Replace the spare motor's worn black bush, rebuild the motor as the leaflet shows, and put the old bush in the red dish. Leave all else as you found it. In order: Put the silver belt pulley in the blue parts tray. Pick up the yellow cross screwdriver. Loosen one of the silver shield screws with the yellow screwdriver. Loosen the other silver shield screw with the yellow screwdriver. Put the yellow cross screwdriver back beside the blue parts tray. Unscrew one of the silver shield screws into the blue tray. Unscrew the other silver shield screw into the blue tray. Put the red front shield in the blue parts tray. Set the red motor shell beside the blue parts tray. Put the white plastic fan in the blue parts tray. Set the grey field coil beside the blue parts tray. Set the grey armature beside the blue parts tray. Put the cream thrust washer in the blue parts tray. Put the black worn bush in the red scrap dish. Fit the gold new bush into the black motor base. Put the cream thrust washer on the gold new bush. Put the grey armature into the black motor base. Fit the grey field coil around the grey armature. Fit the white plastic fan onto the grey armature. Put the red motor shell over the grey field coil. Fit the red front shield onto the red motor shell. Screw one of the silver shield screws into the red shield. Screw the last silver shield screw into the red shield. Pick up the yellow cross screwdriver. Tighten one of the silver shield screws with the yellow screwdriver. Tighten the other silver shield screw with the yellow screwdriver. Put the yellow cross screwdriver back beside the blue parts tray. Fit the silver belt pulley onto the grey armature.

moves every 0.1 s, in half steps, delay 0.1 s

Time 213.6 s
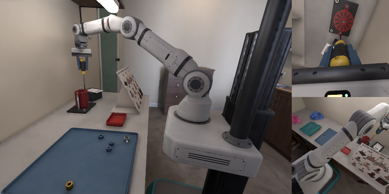C519 R398534474499600499407499464033e481474432

R502496502498500500500
R498496502498508498500
R498496500500508498500
hold
R500494500
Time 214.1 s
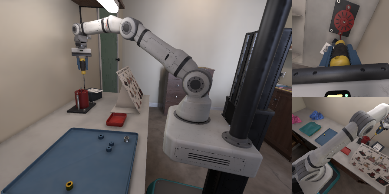C519 R398534475500600499406499467033e481475432

R502492500
hold
hold
R500498500
hold
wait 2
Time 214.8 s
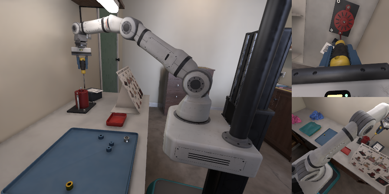C519 R398533475500600499406499467033e481475432

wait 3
R500498500500506500500
R500498502500536500500
R500500502500568500500
R502500500500586500500
R502498500500590500500
R502498500500592500500
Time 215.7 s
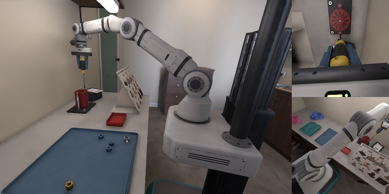C519 R398533475499600499401499513033e481474432

R502498500500592500500
R498498500500590498500
R498498498500590498500
R502502498500592500500
R502500500500592500500
